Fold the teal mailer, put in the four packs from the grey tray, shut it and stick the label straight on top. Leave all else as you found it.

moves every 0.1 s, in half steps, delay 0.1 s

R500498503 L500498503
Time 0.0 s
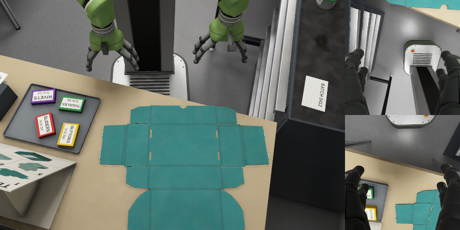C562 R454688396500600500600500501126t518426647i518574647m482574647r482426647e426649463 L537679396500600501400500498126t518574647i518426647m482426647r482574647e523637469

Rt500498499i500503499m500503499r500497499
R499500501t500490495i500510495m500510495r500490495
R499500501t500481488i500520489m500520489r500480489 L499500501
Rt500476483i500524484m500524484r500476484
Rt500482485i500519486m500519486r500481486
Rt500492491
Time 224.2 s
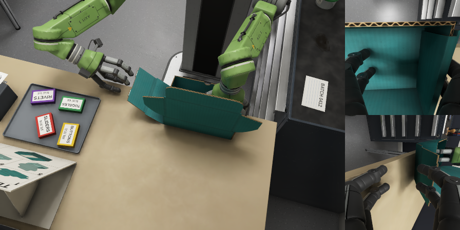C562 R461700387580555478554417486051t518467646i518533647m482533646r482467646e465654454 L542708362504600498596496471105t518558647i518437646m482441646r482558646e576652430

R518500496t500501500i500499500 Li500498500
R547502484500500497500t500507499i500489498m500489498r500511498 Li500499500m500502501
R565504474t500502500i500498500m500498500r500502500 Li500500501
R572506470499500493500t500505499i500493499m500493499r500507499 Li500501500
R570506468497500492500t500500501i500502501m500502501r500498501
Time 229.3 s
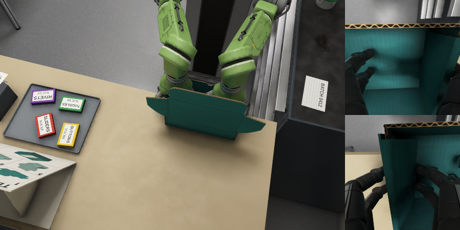C562 R503706369500600499596499474042t518471647i518529647m482529646r482471647e497655445 L543708361504600497596495472097t518557647i518444646m482439647r482560646e576652430

R489502503i500500501r500505500
R489502503t500506500i500499500r500505500 Lt500498500i500503501m500502501r500496501
Rt500506500i500499499r500505500 Lr500495501
R493500501t500506500m500500501r500505500
R493500501t500506500r500505500 Lr500496501
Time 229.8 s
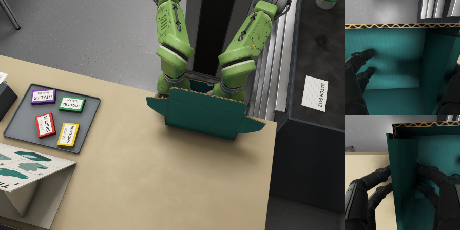C562 R501706370500600499596499474034t518482647i518531647m482531647r482479647e496655446 L542708361504600497596496472097t518556647i518444647m482439647r482558646e576652430

Rt500506500i500499500r500505500 Lr500498501
Rt500506500i500499500m500499500r500505500 Li500502501
R499502501t500501500r500505500 Lm500501500
Rr500505500
Rr500505500
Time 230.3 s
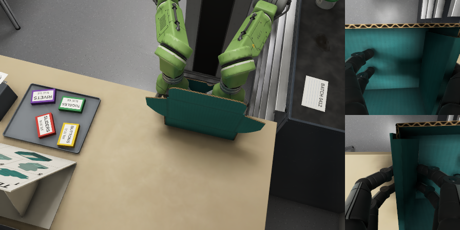C562 R501706370500600499596499474030t518486647i518532647m482532647r482486647e496655446 L542708361504600497596495472097t518556647i518444647m482439647r482558646e576652430

Rt500503499i500498499m500497499r500501499
Rt500513494i500482495m500481495r500516492
Rt500523489i500466488m500466488r500530483 Lt501500500
Rt500528483i500461482m500460481r500538475 Lr500498501
Ri500469486m500468485 Li500501501
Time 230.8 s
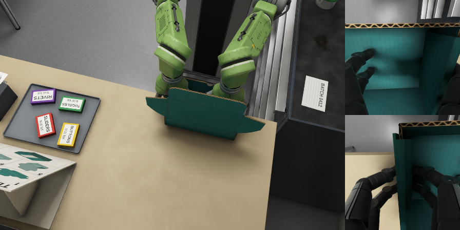C562 R500707370500600500596500473008t518493645i518517643m482517644r482493644e496655446 L542708361504600497596495472097t519557647i518444647m482439647r482559646e576652430

Rt500524486m500476489r500533478 Lm500500501
Ri500477489 Lt499499500
Li500501501r500496501
R507496499500500500500 Lt500497500i500504500m500503500r500494501
R506498500 Lt500496500i500505500m500505500r500492501
R503500500499500501500 Li500505501m500504501
R503500500500500503500 Lt500498500i500503501m500503501r500496501
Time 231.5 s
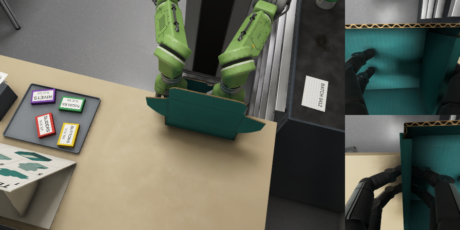C562 R499707370499600500596501473003t518496644i518515643m482515643r482496644e496655446 L542708362504600497596496472096t518556647i518444646m482440647r482558646e576652430

R503500500501500507500 Lt500499500i500502501m500502501r500498501
R506500500503500511500 Lm500501501r500499501
R506500500504500513500 Lt500500501i500501501
R506500500503500514500 Lm500499500
R506500500503500514500
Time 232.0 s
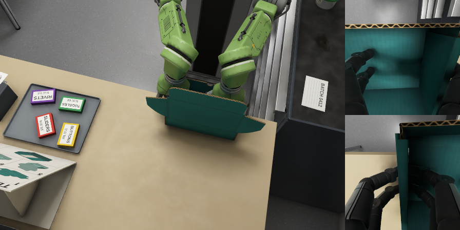C562 R499707370491600502596509474003t518496644i518515643m482515643r482496644e498655445 L542708361504600497596495472097t518557647i518444646m482439647r482559646e576652430

R504500499503500511500 Lt500499500m500501501r500496501
Rt500524484i500477489r500533476 Lt500497500i500504501m500503501r500495501
R503500500 Lm500504501r500494501
hold
hold
R504504501t500515492i500485495m500485494r500522488 Li500503501m500502501r500497501
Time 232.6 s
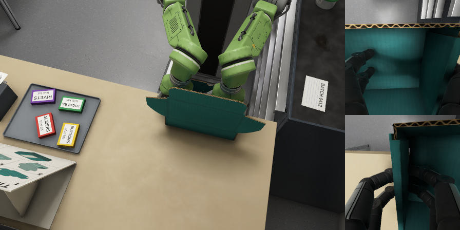C562 R499707370484599504595516474003t518496644i518514642m482515643r482496644e499654443 L542708361504600497596496472096t518556647i518444647m482439647r482558646e576652430

R504506501501500501500t500503498i500497499m500497499r500504498 Lt500499500
R506506500t500499500i500501500m500501500r500499500 Li500502500m500501500r500498501
R506506500t500499499i500502500
Rt500500499i500502500m500502500r500500499 Li500501501
R506502500t500499499i500503500m500503500r500500499 Lt500501500i500501501m500500501r500498501
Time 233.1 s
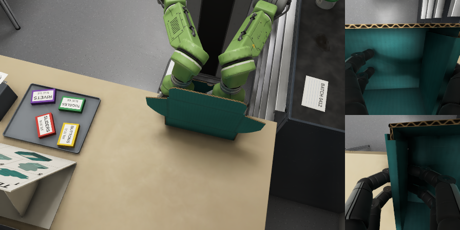C562 R500708370483598504595517474008t518492645i518516642m482516643r482492645e500654443 L542708361504600497596495472097t518556647i518444646m482439647r482559646e576652430

Rt500490501i500509502m500510502r500490500
Rt500485501i500510503m500511503r500485501 Lm500499500
Rt500486501i500508503r500484501 Lt500498500i500502501m500501500r500496501
Rt500494501r500493501 Lt500496500i500505501m500504501r500493501
R499500501500500497500t500500501i500505502m500506502 Li500506501m500505501r500492501
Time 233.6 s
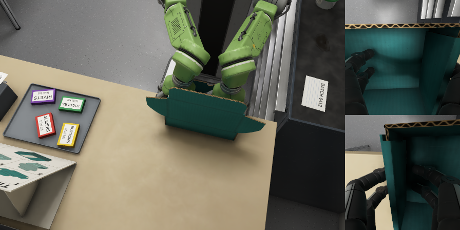C562 R501708370483598504595517474032t518476646i518524645m482524645r482476646e500654443 L542708361504600497596495472097t518556647i518444647m482439647r482559647e576652430

R499488501497500486500i500505502m500506502 Lr500494501
R499474501493500476500t500501500i500505502m500506502r500501500 Lt500498500i500504501m500503501r500496501
R497456500494500477500i500500501m500500501 Lt500499501i500503501m500502501r500497501
R497444500496500484500i500497500m500497500 Lt500500501i500502501m500501501r500498501
R499434501497500492500i500495500m500494500 Li500501500r500499500
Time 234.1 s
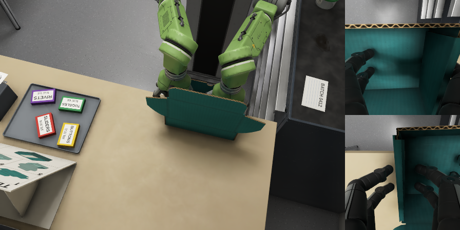C562 R501700370498600500596502474035t518477647i518528647m482529647r482477646e497653445 L542708361504600497596495472096t518556647i518444647m482439647r482558646e576652430

R497434503i500495499m500494499 Lm500499500
R482456504 Lt500499500m500501500r500498501
R466482509i500498500
R473494507 Li500501501
Lm500500501
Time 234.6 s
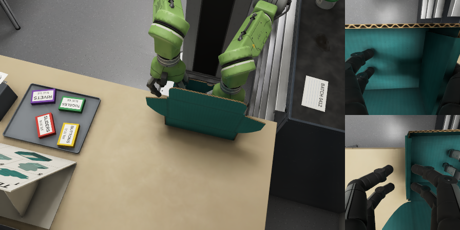C562 R497689371500600499597499474030t518477647i518523647m482523646r482477646e495647446 L542708361504600497596495472097t518556647i518444646m482439647r482559646e576652430

Lt500500499
Lm500501501
Lt500498500i500504501m500503501r500495501
Lt500497501i500505501m500504501r500494501
R497504500e499508496
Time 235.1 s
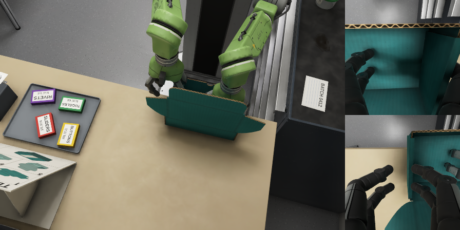C562 R496689371500600499597500474030t518477647i518523647m482523646r482477646e495647446 L542708361504600497596496472096t518556647i518444647m482439647r482558647e576652430

R494508500e499510496 Li500504501r500496501e497506500
R494512500 Lt500499500m500503501
R497516500 Li500503501r500497501
R499522501 Lm500502500
R497528503 Li500502501m500501500r500498501
